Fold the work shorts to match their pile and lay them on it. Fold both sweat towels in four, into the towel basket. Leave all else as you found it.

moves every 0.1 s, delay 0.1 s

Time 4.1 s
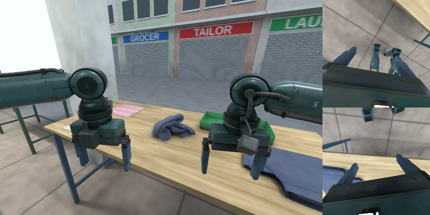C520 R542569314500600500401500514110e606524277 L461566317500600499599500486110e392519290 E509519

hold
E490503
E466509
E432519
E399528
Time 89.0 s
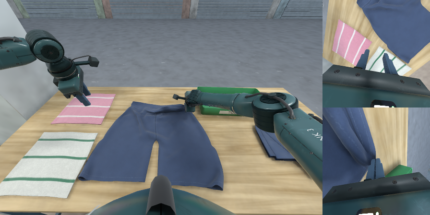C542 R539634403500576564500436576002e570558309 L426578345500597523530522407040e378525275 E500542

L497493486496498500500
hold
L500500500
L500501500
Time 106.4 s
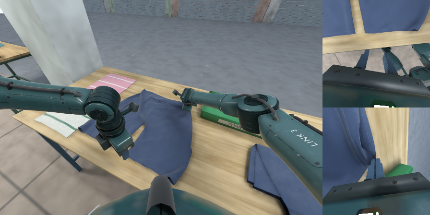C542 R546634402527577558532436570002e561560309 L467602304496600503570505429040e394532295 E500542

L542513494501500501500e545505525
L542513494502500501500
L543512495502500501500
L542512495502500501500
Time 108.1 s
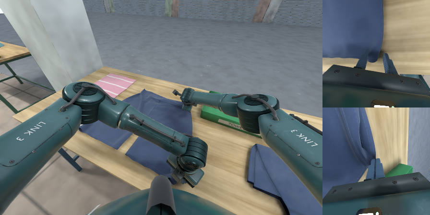C542 R546634402527577558532436570002e561559309 L514632297490599510572514432040e452551310 E500542

L500503500
L500505500
L500505500
L499505500
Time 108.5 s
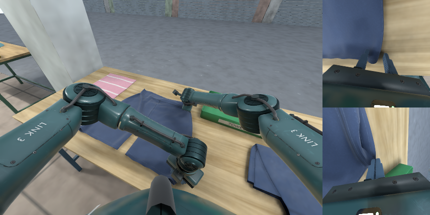C542 R546634402527577558532436570002e561559309 L514633297490599510572514432040e452552310 E500542

L499505500
L500505501
L500505501
L500505500
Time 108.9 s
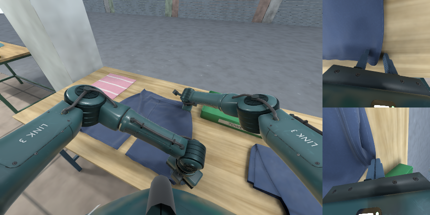C542 R546634402527577558532436570002e561559309 L514635297490599509572514432040e452553310 E500542

L499506500
L500500500
hold
hold
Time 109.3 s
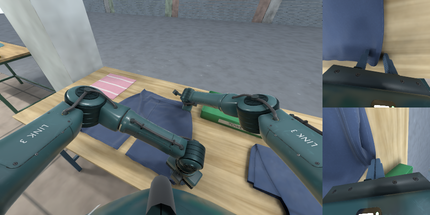C542 R546634402527577558532436570002e561559309 L514636297490599509572513432040e452554310 E500542

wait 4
L500501500
L500501500500500500490
hold
hold
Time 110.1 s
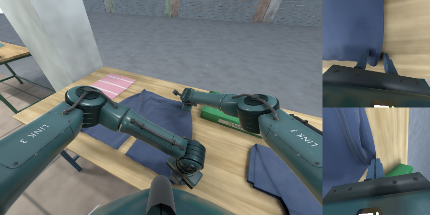C542 R546633402527577558532436570002e561559309 L514636297490599509572513432039e452554310 E500542

L500501501
L500501501500500500489
hold
L499501500
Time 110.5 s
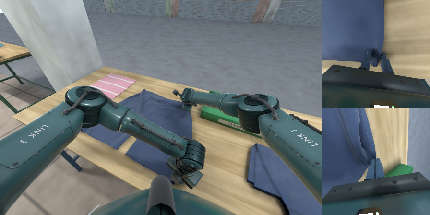C542 R546633402527577558532436570002e561559309 L514636297490599509572513432022e452554310 E500542

hold
L500502500500500501490
hold
hold
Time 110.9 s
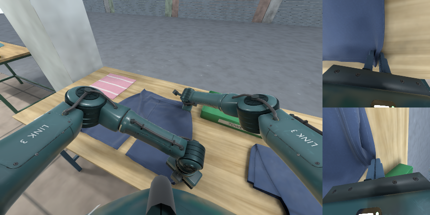C542 R546633402527577558532436570002e561559309 L514636297490599509572514432012e452554310 E500542

hold
L499502501501500500494
L499502501501500500494
L499502500500500500500
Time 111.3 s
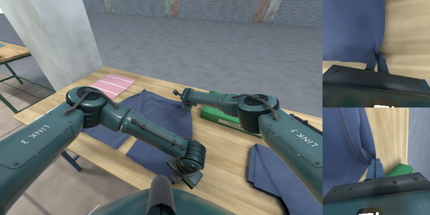C542 R546634402527577558532436570002e561559309 L514636297490599510572514432006e452554310 E500542

hold
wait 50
R500498500501502502500 L499499500
R499496501502505504500 L498495500499499499500
R499494501504508506500 L497491501499498499500
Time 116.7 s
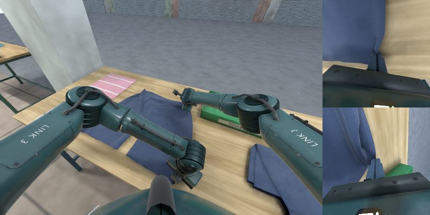C542 R546633402527577558533436569002e561559309 L513636297490599510572514432003e452554310 E500542

R498493501505510508500 L496487501498498499500
R498492501505511509500 L497486501498498498500
R498491501505511510500 L497486502499497498500
R497491501505511510500 L496486502499497499500
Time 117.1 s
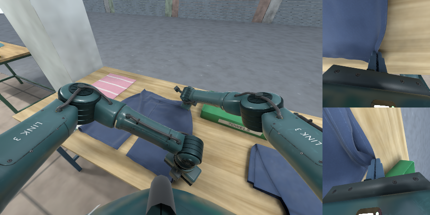C542 R545630403527576560549436559002e563558309 L512631298492599507574511434003e448551310 E500542

R498491501505511509500 L496485501498498499500
R498492501505511509500 L496486502498498499500
R498492501505511509500 L496486502499497498500
R498492501505511510500 L494486502499497499500
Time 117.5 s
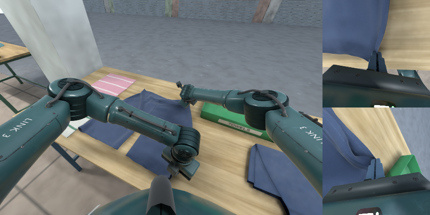C542 R544627403526575561566440545002e565556310 L511625299493600505577508436003e444549311 E500542

R497493502504511510500 L493486503499497499500
R497493502504511510500 L493486504499497499500
R496494502505510510500 L492487505499497499500
R497494502505510510500 L491486505499497499500
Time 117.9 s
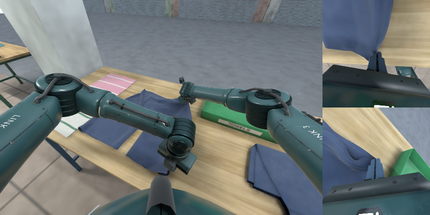C542 R543624404525574562580448530002e565556310 L508619300495600504580506440003e439546311 E500542

R497494502505511510500 L491486505499497499500e485488500
R496494502504511510500 L491486505499496499500
R496494502504510510500 L491487505499496499500
R496494502505510510500 L491486505499497499500
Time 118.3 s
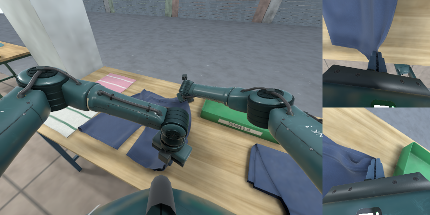C542 R542621404524574563590459513002e566555310 L504613302497600502583504444003e434541311 E500542

R497494501505511510500 L490486505499497499500
R497494502504511510500 L491486505499497499500
R497494502504511510500 L491486505499496499500
R496494502505511510500 L491486505499496499500
